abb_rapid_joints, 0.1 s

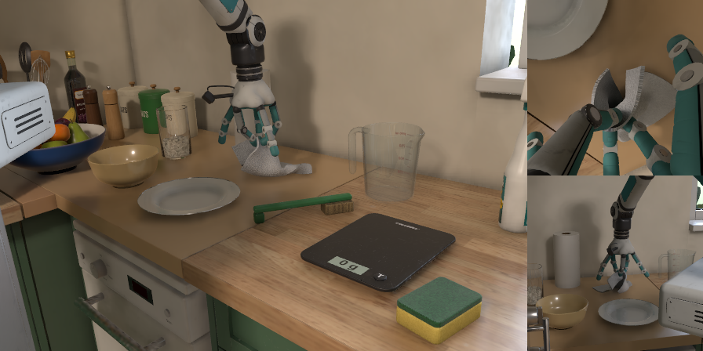R joints 35 56 75 0 47 12, 597 -379 94, 3 -2 -100, 68 -74 4, 6, tips 0 1 143, 90 -29 145, 3 14 149, -15 11 139, -100 -33 140. Torso joints 863. Camera -507 -408 390, 95 1 -32, -1 -100 -5
MoveAbsJ [35.2,56.4,74.7,-0.3,46.8,12.4], vmax, fine, tool0;
g_MoveTo 6.1;
Set_thumb [0.0,0.7,142.5];
Set_index [89.7,-29.3,144.8];
Set_middle [3.2,13.5,148.5];
Set_ring [-15.3,10.5,139.4];
Set_little [-100.0,-32.7,139.9];
Set_torso [862.7];

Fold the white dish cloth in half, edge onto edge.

MoveAbsJ [38.0,55.6,76.1,-0.2,46.2,10.6], vmax, fine, tool0;
g_MoveTo 21.5;
Set_thumb [0.0,25.7,119.9];
Set_index [90.1,-29.4,144.8];
Set_middle [-14.3,-19.6,121.3];
Set_ring [-4.1,5.5,133.0];
Set_little [-100.1,-32.5,140.2];
